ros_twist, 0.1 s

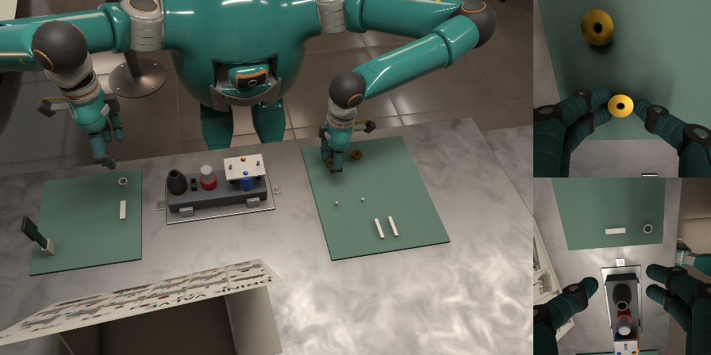R 446 -292 206, 0 1 -100, -100 1 0, 48, tips 0 -33 146, 12 32 146, -12 32 147. L 408 173 21, 0 0 -100, 100 -6 0, 21, tips 0 20 145, 12 -19 147, -12 -17 147. Base. Camera 979 -81 821, -56 9 -82, 16 99 1

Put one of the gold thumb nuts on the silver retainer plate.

right_twist: {linear: {x: 0.000, y: 0.000, z: 0.000}, angular: {x: 0.00, y: 0.00, z: 0.00}}
right_gripper: {position: 0.048}
right_thumb: {thumb_x: 0.000, thumb_y: 0.000, thumb_z: 0.000}
right_index: {index_x: 0.000, index_y: 0.000, index_z: 0.000}
right_middle: {middle_x: 0.000, middle_y: 0.000, middle_z: 0.000}
left_twist: {linear: {x: 0.000, y: 0.000, z: 0.000}, angular: {x: 0.00, y: 0.00, z: 0.00}}
left_gripper: {position: 0.014}
left_thumb: {thumb_x: 0.000, thumb_y: 0.003, thumb_z: 0.010}
left_index: {index_x: 0.000, index_y: -0.011, index_z: 0.001}
left_middle: {middle_x: 0.000, middle_y: 0.013, middle_z: 0.001}
cmd_vel: {linear: {x: 0.000, y: 0.000}, angular: {z: 0.00}}
